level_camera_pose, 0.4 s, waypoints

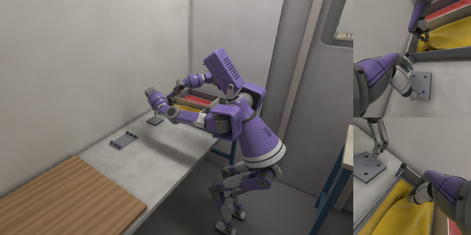R -62 885 1637, 9 99 -6, -83 11 55, 0, tips 15 41 125, 17 51 126, 6 45 63, -11 43 56. L -182 856 1490, 0 99 -10, -1 -10 -99, 70, tips 15 -4 125, 21 -89 125, 4 -89 125, -13 -90 122. Base. Camera 1760, -1 52 85, 100 2 0
R485721659509599494417511555000t500500500i500500500m500500500r500500500 L455714623500599490499490401070t500500500i500500500m500500500r500500500 B500500500

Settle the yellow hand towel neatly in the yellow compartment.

R484724659509599494417511555000t502517494i503484494
